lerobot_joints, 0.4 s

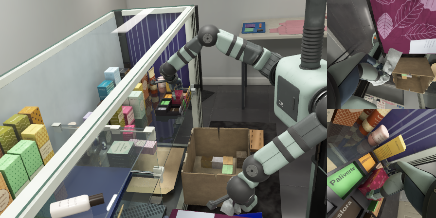R joints 127 20 -14 80 52 -38 50, 430 -543 364, -13 4 -99, -38 -93 1, 67, tips 15 -1 105, 17 79 106, 3 78 105, -11 78 102. L joints 137 42 10 103 15 -60 88, 417 224 359, 4 -93 -36, 55 -28 79, 0, tips 9 -37 103, 18 -41 105, 3 -43 108, -10 -38 102. Torso joints 824. Base. Camera 702 966 1093, -11 -88 -46, -98 19 -11
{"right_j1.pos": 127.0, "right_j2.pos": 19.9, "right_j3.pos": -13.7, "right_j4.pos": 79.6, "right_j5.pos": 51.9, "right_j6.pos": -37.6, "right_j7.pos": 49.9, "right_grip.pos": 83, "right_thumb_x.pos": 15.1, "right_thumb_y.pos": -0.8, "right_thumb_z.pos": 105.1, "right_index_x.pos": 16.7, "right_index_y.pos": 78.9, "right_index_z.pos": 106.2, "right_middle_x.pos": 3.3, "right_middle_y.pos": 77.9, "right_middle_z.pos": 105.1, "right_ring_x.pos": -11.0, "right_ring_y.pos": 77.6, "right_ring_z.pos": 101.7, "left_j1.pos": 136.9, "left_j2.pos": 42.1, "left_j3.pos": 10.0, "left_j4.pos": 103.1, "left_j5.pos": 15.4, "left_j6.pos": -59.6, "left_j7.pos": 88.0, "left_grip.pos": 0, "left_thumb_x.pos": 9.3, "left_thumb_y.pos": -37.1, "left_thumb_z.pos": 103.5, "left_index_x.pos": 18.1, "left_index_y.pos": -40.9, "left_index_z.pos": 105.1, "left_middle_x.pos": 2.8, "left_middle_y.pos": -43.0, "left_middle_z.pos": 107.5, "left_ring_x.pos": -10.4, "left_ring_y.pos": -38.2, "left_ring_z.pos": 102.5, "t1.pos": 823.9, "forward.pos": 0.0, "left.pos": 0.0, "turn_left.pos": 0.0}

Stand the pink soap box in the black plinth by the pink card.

{"right_j1.pos": 128.5, "right_j2.pos": 21.8, "right_j3.pos": -12.6, "right_j4.pos": 82.5, "right_j5.pos": 50.9, "right_j6.pos": -33.7, "right_j7.pos": 52.3, "right_grip.pos": 65, "right_thumb_x.pos": 14.7, "right_thumb_y.pos": 31.0, "right_thumb_z.pos": 103.1, "right_index_x.pos": 17.2, "right_index_y.pos": 65.7, "right_index_z.pos": 107.3, "right_middle_x.pos": 3.8, "right_middle_y.pos": 67.3, "right_middle_z.pos": 104.2, "right_ring_x.pos": -10.5, "right_ring_y.pos": 73.4, "right_ring_z.pos": 101.9, "left_j1.pos": 136.9, "left_j2.pos": 42.1, "left_j3.pos": 10.1, "left_j4.pos": 103.1, "left_j5.pos": 15.4, "left_j6.pos": -59.6, "left_j7.pos": 88.1, "left_grip.pos": 0, "left_thumb_x.pos": 16.0, "left_thumb_y.pos": -64.2, "left_thumb_z.pos": 88.7, "left_index_x.pos": 15.3, "left_index_y.pos": -23.6, "left_index_z.pos": 96.3, "left_middle_x.pos": 4.5, "left_middle_y.pos": -29.1, "left_middle_z.pos": 99.5, "left_ring_x.pos": -10.4, "left_ring_y.pos": -38.4, "left_ring_z.pos": 102.4, "t1.pos": 824.0, "forward.pos": 0.0, "left.pos": 0.1, "turn_left.pos": 0.0}
